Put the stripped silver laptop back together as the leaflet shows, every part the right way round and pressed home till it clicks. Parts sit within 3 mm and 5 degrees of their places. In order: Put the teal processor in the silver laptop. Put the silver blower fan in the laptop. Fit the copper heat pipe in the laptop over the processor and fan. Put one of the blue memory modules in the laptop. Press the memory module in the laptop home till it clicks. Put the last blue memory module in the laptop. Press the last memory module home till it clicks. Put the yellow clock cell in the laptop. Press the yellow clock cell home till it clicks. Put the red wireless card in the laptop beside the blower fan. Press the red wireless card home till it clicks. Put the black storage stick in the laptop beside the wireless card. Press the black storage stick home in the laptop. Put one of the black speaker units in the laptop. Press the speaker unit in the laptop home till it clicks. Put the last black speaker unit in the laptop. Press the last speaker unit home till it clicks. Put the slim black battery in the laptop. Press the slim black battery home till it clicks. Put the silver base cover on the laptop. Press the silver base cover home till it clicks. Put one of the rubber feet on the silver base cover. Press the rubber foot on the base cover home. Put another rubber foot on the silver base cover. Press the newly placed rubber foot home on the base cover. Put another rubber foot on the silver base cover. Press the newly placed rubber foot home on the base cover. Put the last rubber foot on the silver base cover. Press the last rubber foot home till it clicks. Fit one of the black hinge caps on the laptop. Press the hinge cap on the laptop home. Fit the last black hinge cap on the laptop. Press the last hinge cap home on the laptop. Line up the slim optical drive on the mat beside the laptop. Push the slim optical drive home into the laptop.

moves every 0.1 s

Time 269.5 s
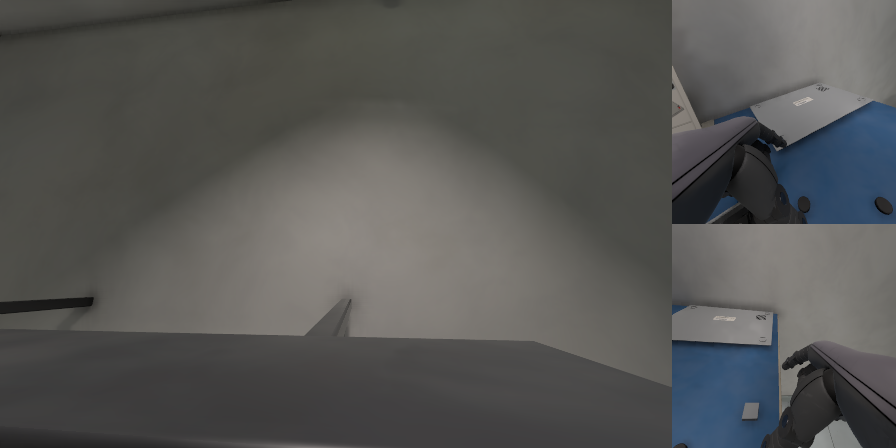C485 R561779232458589517543503590071t515488623i526604624m505544574r489540566l473538559e542679152 L470779263543589484471497404069t515512623i526399626m505457574r489460566l473462560e429678193 E522485

hold
hold
hold
hold
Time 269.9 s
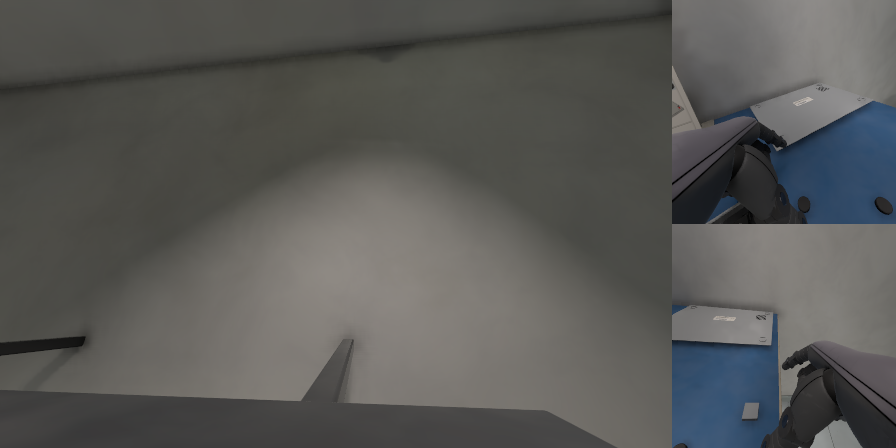C478 R559779229458589518544503590071t515488623i526604624m505544574r489540566l473538559e540678150 L469778262542589484470497405069t515512623i526399626m505457574r489460566l473462560e426677192 E522478

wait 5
R500499500e498503496 L500499500e499503496
Re497506494 Le499506493
Re496509492 Le499508491
Re496510491 Le498510491
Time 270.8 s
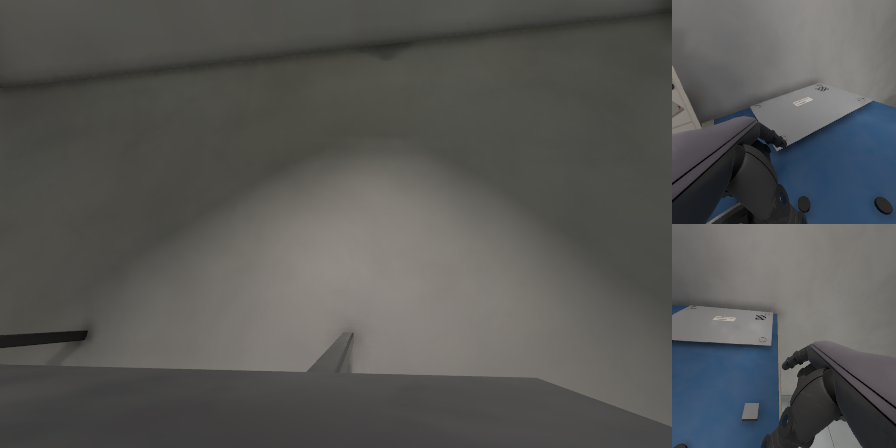C478 R559776229458589518544503590071t515488623i526604624m505544574r489540566l473538559e539678148 L469776262542589484470497405069t515512623i526399626m505457574r489460566l473462560e426677189 E522478

Re495512490 Le498511490
Re495513489 Le498513489
Re495514489 Le498514488
Re496515489 Le498515488
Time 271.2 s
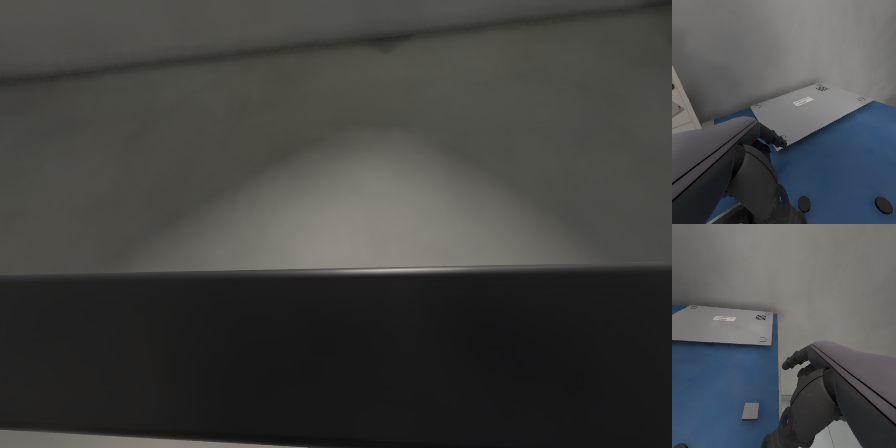C479 R555768230458589518544503590071t515488623i526604624m505544574r489540566l473538559e533675145 L465768263542589484469497405069t515512623i526399626m505457574r489460566l473462560e421674187 E522478

Re496516489 Le498515488
Re496516489 Le498515489
Re497515490 Le498515490
Re497515491 Le498515491
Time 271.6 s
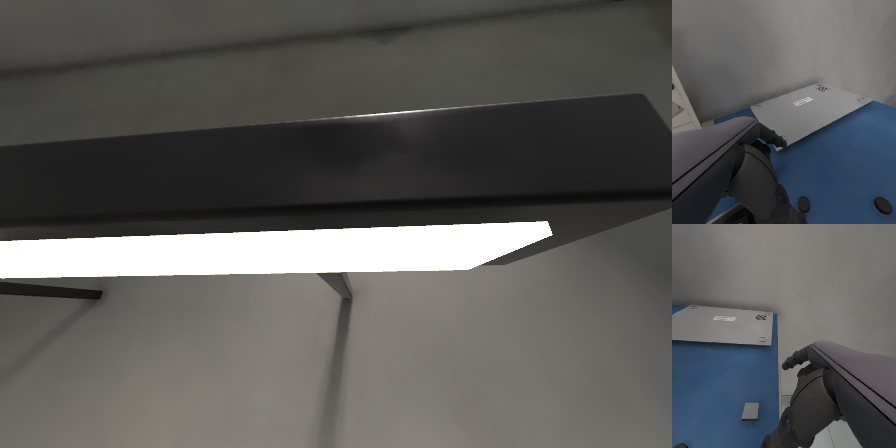C478 R555764226458589518546503589071t515488623i526604624m505544574r489540566l473538559e529678137 L465764260542589483468497405069t515512623i526399626m505457574r489460566l473462560e419677180 E522478

Re498516491 Le498515491
Re498516491 Le498516491
Re498515492 Le498515492
Re499514493 Le499514493
